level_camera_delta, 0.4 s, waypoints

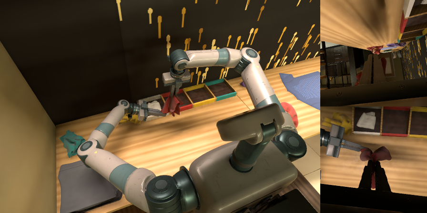R 65 746 780, -5 98 19, 97 0 25, 9. L 17 936 807, 92 37 12, -12 0 99, 2. Base. Camera 1097, -1 73 68, 100 1 0

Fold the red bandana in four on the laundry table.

R508508500499500499497 L460460480495494527503 B500500500
